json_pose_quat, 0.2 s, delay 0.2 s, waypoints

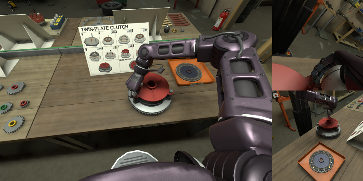R 415 -65 974, -1 0 -100, -69 72 0, 10, tips 13 28 104, 20 49 104, 5 53 105, -8 34 50, -18 33 44. Base. Head -10 55. Camera 123 -14 1431, 56 -10 -82, -17 -98 0
{"arm": {"position": [0.415, -0.065, 0.974], "rotation": [0.003, 0.373, -0.928, -0.002], "gripper": 0.010, "thumb": [0.013, 0.028, 0.104], "index": [0.020, 0.049, 0.104], "middle": [0.005, 0.053, 0.105], "ring": [-0.008, 0.034, 0.050], "little": [-0.018, 0.033, 0.044]}, "base": [0.000, 0.000, 0.000], "head": [-0.174, 0.960]}

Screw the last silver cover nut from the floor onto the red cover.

{"arm": {"position": [0.413, -0.065, 0.974], "rotation": [0.003, 0.035, -0.999, -0.002], "gripper": 0.000, "thumb": [0.013, 0.037, 0.101], "index": [0.019, 0.045, 0.104], "middle": [0.005, 0.048, 0.103], "ring": [-0.008, 0.034, 0.049], "little": [-0.017, 0.034, 0.043]}}
